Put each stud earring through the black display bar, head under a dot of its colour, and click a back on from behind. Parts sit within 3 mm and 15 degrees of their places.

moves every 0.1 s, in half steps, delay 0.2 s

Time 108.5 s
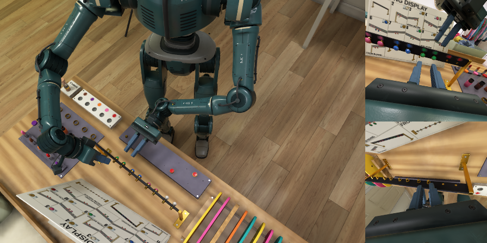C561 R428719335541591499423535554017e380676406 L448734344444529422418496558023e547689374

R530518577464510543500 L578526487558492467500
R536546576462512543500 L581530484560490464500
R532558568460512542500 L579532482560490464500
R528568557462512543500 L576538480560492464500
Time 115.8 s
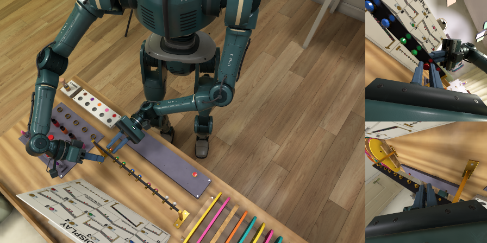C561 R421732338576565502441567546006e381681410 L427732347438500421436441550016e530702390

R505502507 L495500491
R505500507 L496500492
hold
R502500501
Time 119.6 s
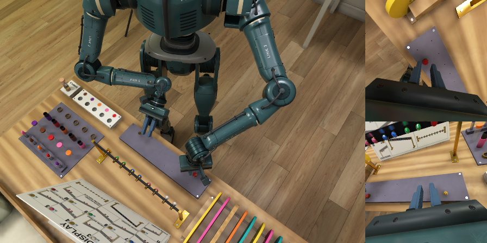C561 R456750370462555426412504548017e402706423 L506754333499600499401499488023e568671368

L500500500
R500500500500500500500
hold
hold
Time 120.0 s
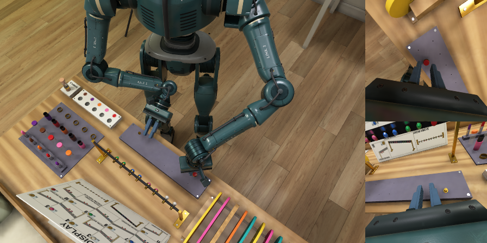C561 R456753371457548424413500550017e408708424 L506754333500600500401500488023e567672367

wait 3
R481500510 L500510500
R463500519 L500518500
R457502524 L499522502
R461504522 L500520500
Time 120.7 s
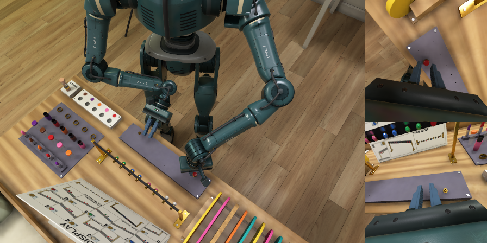C561 R454753372457548424413500550017e405708425 L506755333500600500401500488023e566672368

R470510517 L500516500
R482514509 L500512500
R492514504 L500508500
R499512502 L500506500
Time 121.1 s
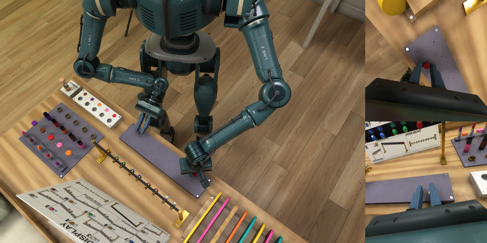C561 R446754376457548424413500549017e399706428 L506759333500600500401500488023e565674368

R502508501
R502504501
R500502500
hold
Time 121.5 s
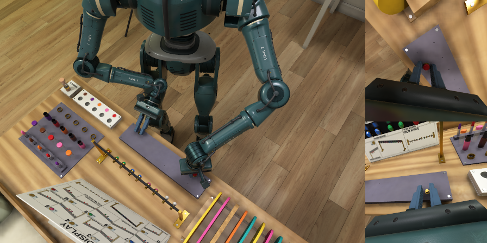C561 R446757377457548424413500550017e399707429 L506760333500600500401500488023e565675368

hold
R500500500500500500490 L500500500500500500477
hold
hold
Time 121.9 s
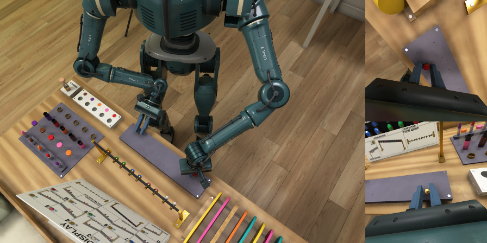C561 R446757377457548424413500550016e399707429 L506760333500600500401500488023e565675368

R500500500500500500497
R500498500 L500496500
R500488500 L500482500
R497474497504500498507 L494464501496500502500
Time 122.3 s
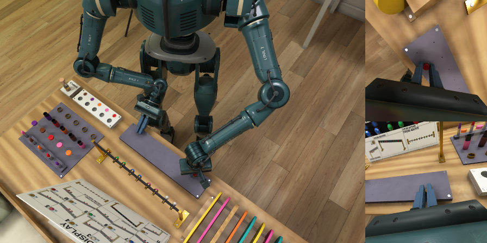C561 R446757377457548424413500550006e399707429 L506760333500600500401500488016e565675368

R492448494514498486500 L470450511484502510500
R486424486529496472500 L443442523472502518500
R473412473539494462500e416436483 L415444531461504525500
R465414464543492458500e409420482 L398454535456504528500
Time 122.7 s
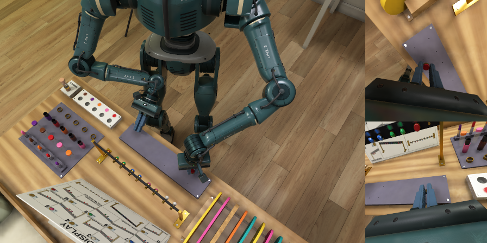C561 R445749376461557427413503549006e396705428 L502752335495600492401494489016e568672368

R460422457544490456500e416418495 L394466537456504528500
R457432454543490458500e427422504 L395472536457504530500
R453442451542492459500 L400474534459504528500
R449450445542492459500 L399476531459504528500
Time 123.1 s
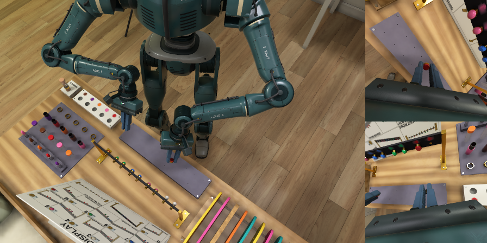C561 R436729367491587451413517546006e374685426 L478742343473587460405469498016e566677370

R446456443543492458500 L398476530457504527500
R440466438544492456500 L395478530456504528500
R438474433545492454500 L392480527455504530500
R449494442543492458500 L397482524456504528500
